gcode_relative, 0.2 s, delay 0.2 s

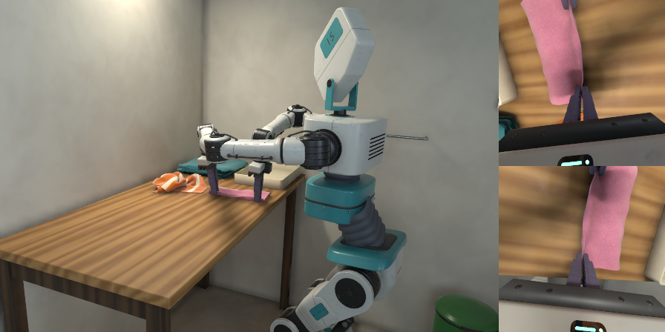R 374 21 818, 12 -13 -98, 21 -96 16, 5. L 564 60 819, -5 -17 -98, -21 96 -16, 6. Base. Camera -400 1242 1290, 54 -81 -23, -82 -56 4

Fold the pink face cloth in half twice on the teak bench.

T1 G91 G1 X0.2 Y-3.7 Z13.3 A0.0 B0.0 C0.0 S0.0
T2 G91 G1 X0.6 Y-2.6 Z12.6 A0.0 B-0.1 C0.0 S0.0
